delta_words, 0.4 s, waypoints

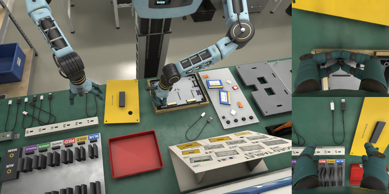R -235 690 404, 0 100 0, 98 0 20, 112, tips 19 -66 131, 19 66 131, -19 66 131, -19 -66 131. L 87 807 464, -23 97 -5, -21 0 98, 0, tips 19 5 107, 19 -5 108, -19 -9 110, -19 9 110. Base. Camera 1631, 4 86 51, 100 -5 0

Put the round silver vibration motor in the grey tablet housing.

R right 0t500500500m500500500r500500500 L right 0 open 8t500510501i500490501m500494499r500506499 B500500500
